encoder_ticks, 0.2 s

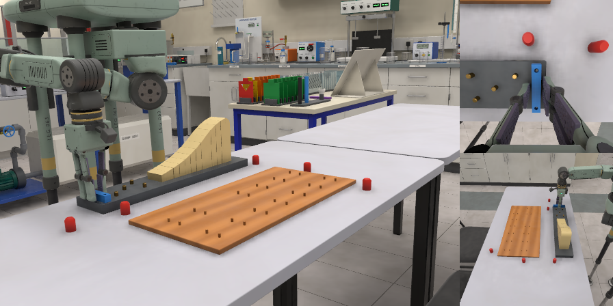R joints 116 103 -87 116 -77 86 1, 466 -363 792, 1 0 -100, -1 -100 0, 23. Torso joints 550. Base. Camera 1323 -924 1081, -63 75 -22, 77 64 -4
3367,3221,1055,3369,1174,3030,2058,23,550,0,0,2048

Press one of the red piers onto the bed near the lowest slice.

3369,3228,1066,3366,1185,3038,2056,23,550,0,0,2048
